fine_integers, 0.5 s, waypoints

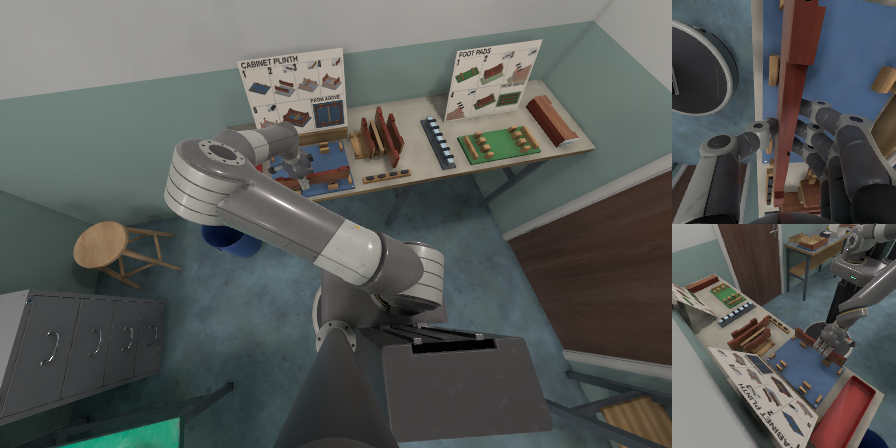R 532 251 104, 14 -13 -98, 97 20 11, 12, tips 0 -17 173, 30 19 177, 0 18 177, -30 17 177. Base. Camera -3 153 903, 37 -2 -93, -6 -100 0
53199,25142,10376,18739,22769,-171,1209,0,-1723,17349,3034,1879,17689,0,1815,17685,-3034,1686,17707,0,0,0

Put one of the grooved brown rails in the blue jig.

53117,25210,9658,18935,22527,-552,0,0,117,16546,3034,772,17347,0,532,17189,-3034,594,17296,30,0,-1
